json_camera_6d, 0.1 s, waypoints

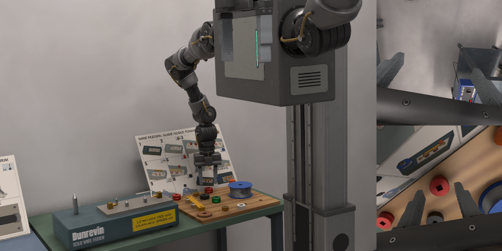R 84 235 2131, 5 98 17, 99 -7 10, 49. L 95 -119 851, 5 98 17, 41 13 -90, 110. Base. Camera 1417, -5 -98 -17
{"right": {"position": [0.084, 0.235, 2.131], "rotation": [-0.107, -0.163, 0.981, 0.993, -0.068, 0.097], "gripper": 0.049}, "left": {"position": [0.095, -0.119, 0.851], "rotation": [0.910, -0.116, 0.397, 0.410, 0.133, -0.902], "gripper": 0.110}, "base": [0.000, 0.000, 0.000]}

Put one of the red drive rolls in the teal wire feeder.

{"right": {"position": [0.085, 0.253, 2.132], "rotation": [-0.104, -0.167, 0.980, 0.993, -0.067, 0.094], "gripper": 0.049}, "left": {"position": [0.095, -0.119, 0.851], "rotation": [0.910, -0.117, 0.397, 0.411, 0.133, -0.902], "gripper": 0.110}, "base": [0.000, 0.000, 0.000]}
